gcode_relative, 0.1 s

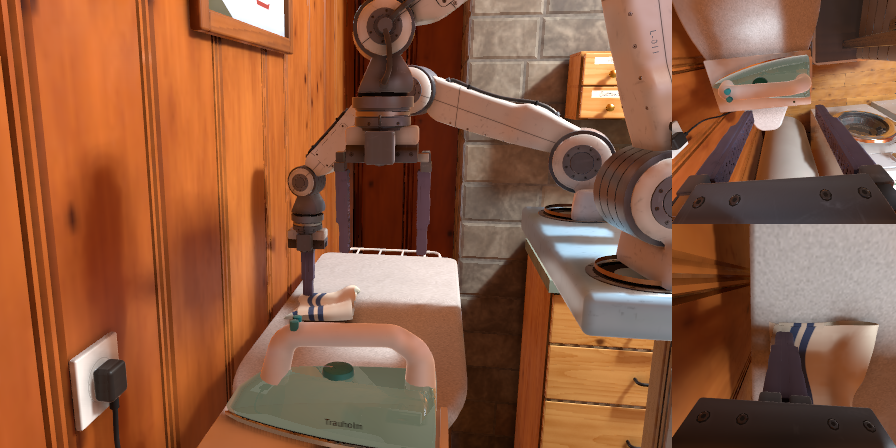R 803 -297 898, 0 0 -100, -100 0 0, 0. L 591 235 1146, -2 0 -100, -100 0 2, 80. Camera 527 915 1319, 17 -96 -21, -98 -17 0

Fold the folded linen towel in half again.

T1 G91 G1 X-2.0 Y5.1 Z10.6
